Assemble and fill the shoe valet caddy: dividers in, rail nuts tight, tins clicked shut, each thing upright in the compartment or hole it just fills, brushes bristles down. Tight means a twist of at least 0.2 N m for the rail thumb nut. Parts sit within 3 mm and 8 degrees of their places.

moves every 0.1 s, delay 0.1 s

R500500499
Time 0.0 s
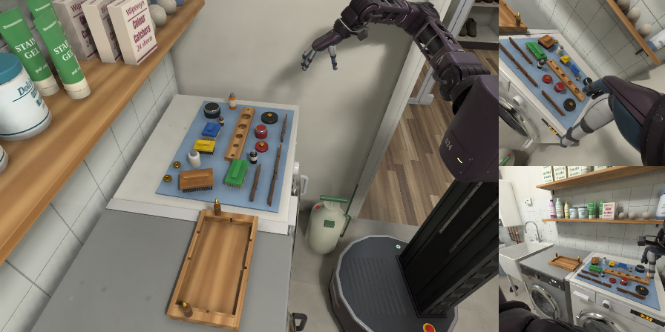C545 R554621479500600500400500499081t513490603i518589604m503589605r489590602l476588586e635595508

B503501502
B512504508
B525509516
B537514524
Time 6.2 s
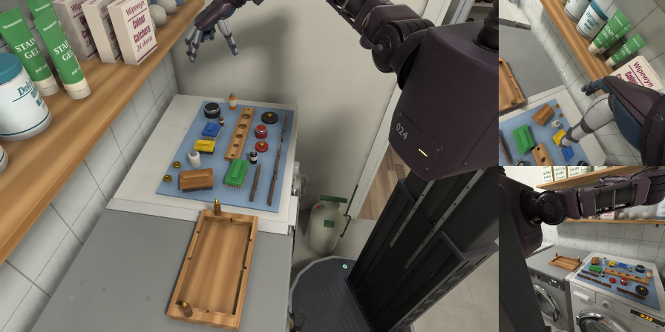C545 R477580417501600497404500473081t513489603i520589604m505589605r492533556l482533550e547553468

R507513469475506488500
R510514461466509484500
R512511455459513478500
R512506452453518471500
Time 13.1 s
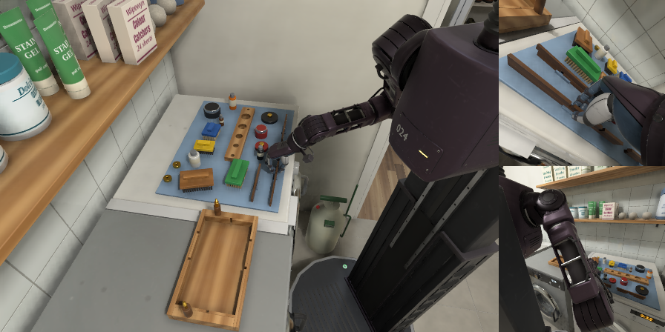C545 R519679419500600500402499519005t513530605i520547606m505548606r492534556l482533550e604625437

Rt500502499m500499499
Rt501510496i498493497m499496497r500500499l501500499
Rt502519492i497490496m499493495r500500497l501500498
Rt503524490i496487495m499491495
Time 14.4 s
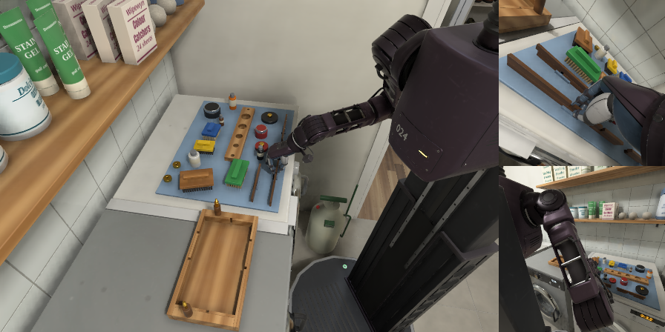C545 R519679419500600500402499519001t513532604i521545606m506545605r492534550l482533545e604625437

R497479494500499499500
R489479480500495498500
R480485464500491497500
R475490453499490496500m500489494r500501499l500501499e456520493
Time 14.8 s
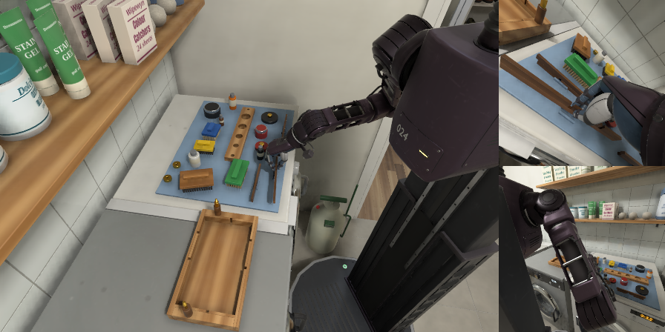C545 R518674418500600500402500518001t512532604i521544606m505546606r492535548l482534544e602626438

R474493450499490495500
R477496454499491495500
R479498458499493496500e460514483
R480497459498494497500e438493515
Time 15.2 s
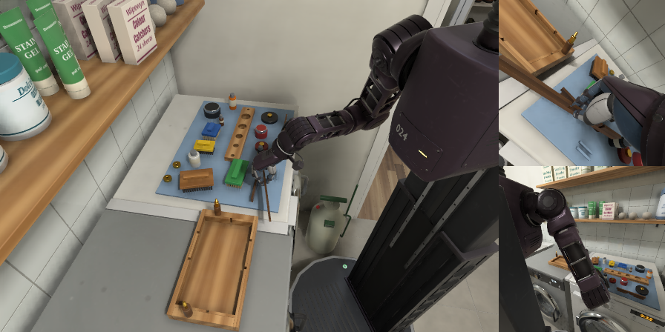C545 R507670398507600500400507503000t512532604i521544606m505546605r492536547l482535543e583634433

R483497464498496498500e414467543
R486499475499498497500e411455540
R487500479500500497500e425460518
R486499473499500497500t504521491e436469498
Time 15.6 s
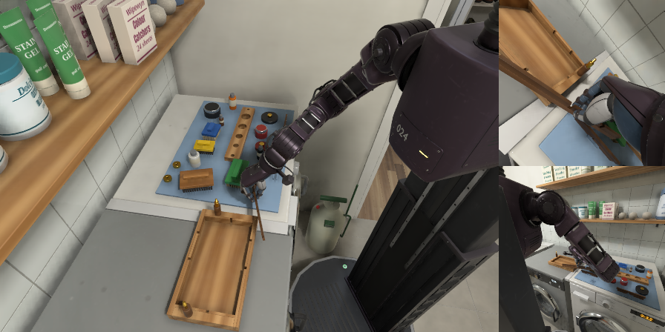C545 R500669383510599499401510496000t512532604i521544606m505546605r492536547l482535543e553626442

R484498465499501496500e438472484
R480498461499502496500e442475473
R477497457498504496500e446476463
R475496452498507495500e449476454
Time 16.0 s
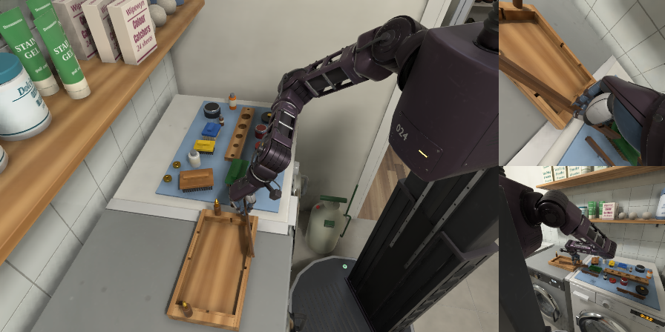C545 R493669370515599499401515498000t512532604i521544606m505546605r492536547l482535543e528615436

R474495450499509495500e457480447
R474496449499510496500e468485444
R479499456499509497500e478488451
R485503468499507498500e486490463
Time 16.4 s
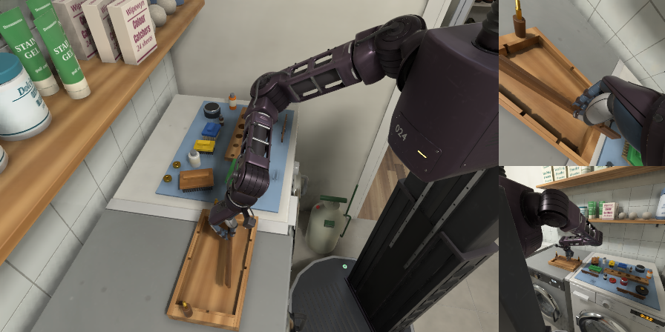C545 R482668350521598495403521509000t512532604i521544606m505546605r492536547l482535543e510607416

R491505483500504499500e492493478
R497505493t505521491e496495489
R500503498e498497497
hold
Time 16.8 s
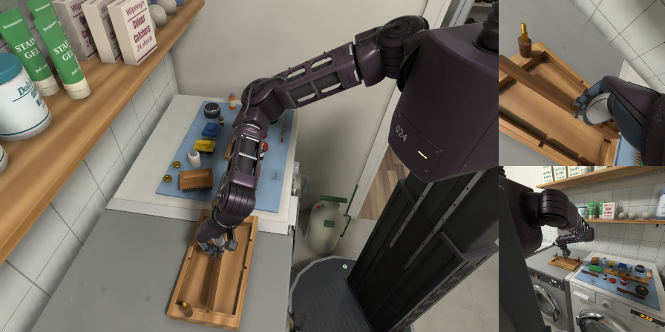C545 R477670341523597493404524516000t512532604i521544606m505546605r492536547l482535543e505603405

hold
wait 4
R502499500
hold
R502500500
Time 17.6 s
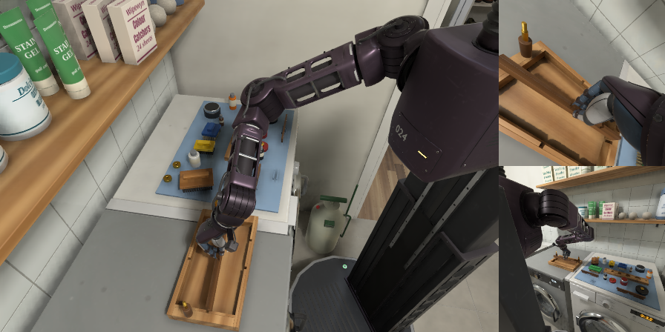C545 R478670341523597493404524516000t513532604i521544606m505546605r492536547l482535543e505603405

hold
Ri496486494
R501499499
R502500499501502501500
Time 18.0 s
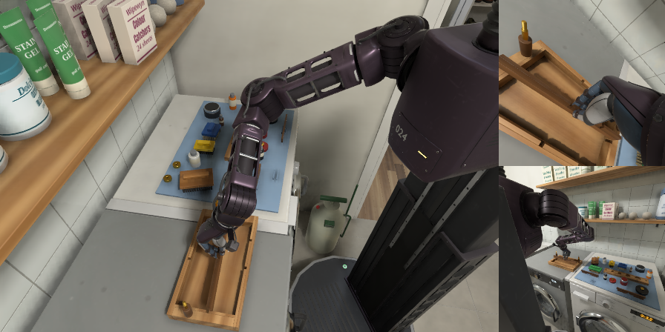C545 R478670342523597493404524516000t513532604i521544606m505546605r492536547l482535543e505603405

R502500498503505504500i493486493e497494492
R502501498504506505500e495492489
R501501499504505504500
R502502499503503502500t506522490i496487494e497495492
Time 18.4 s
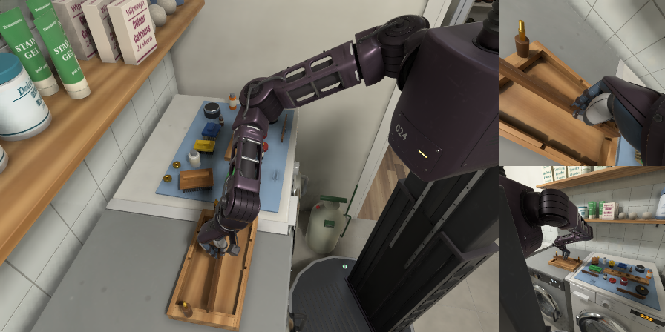C545 R478671341518598495404519522000t512532604i520543606m505546605r492536547l482535543e504602402

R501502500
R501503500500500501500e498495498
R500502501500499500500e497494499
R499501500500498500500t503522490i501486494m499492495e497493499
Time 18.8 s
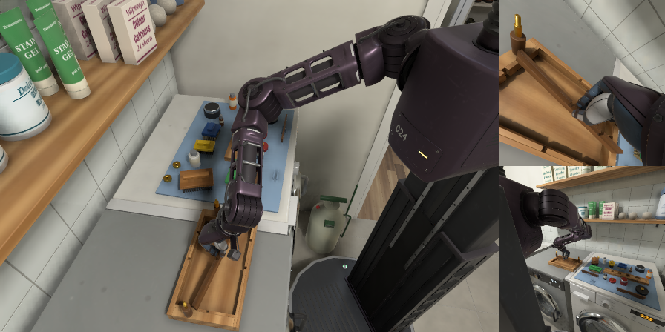C545 R478672341516599497405517525000t514532604i516545606m505544605r492536547l482535543e503600400

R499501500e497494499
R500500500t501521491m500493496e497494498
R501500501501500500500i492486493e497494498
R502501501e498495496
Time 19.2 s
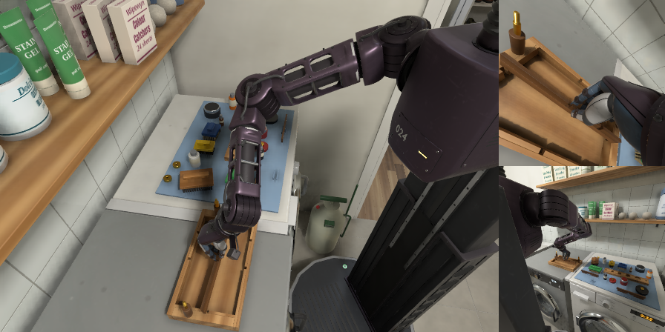C545 R477673342516599497404517523000t516531605i524543605m505544604r492536547l482535543e502598399

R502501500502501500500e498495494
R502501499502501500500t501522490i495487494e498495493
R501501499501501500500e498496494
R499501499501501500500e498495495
